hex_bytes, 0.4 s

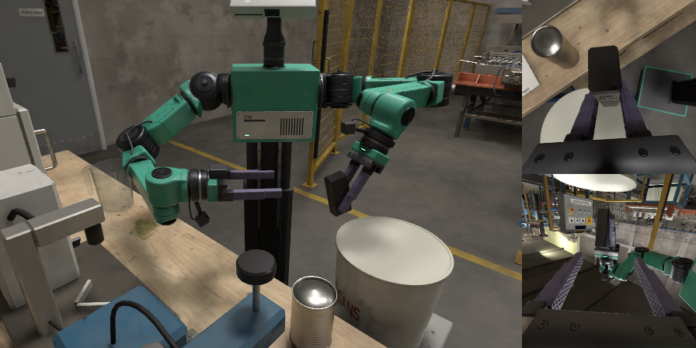R 25 317 647, 99 4 13, -13 0 99, 80. L 177 368 652, -47 86 -19, -33 3 94, 28. Camera 564, 0 42 91, 100 0 0

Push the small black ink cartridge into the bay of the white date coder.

800807A5B8018008000009C592391B6B76DC9DDFFE
